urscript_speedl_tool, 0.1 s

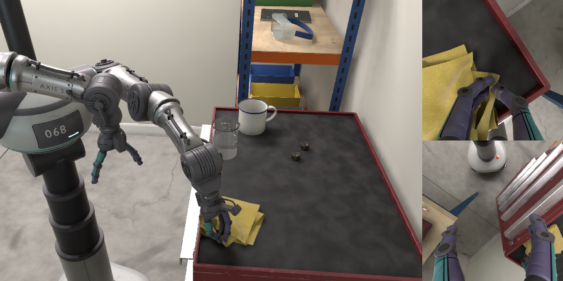R -188 483 586, 0 100 0, 76 0 65, 83, tips 0 -50 96, 8 49 97, -8 49 97. L 24 591 502, 23 95 -20, -69 1 -72, 0, tips 0 3 98, 8 -4 98, -8 -3 98. Camera 1573, 0 57 82, 100 -1 0

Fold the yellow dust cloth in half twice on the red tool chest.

speedl(in_tool([0.000, 0.000, 0.000, 0.00, 0.00, 0.00]), a=5) # right
rq_move(0) # right
set_thumb([0.000, 0.000, 0.000]) # right
set_index([0.000, 0.000, 0.000]) # right
set_middle([0.000, 0.000, 0.000]) # right
speedl(in_tool([-0.001, 0.025, 0.001, 0.21, 0.11, -0.08]), a=5) # left
rq_move(255) # left
set_thumb([0.000, 0.000, 0.000]) # left
set_index([0.000, 0.000, 0.000]) # left
set_middle([0.000, 0.000, 0.000]) # left
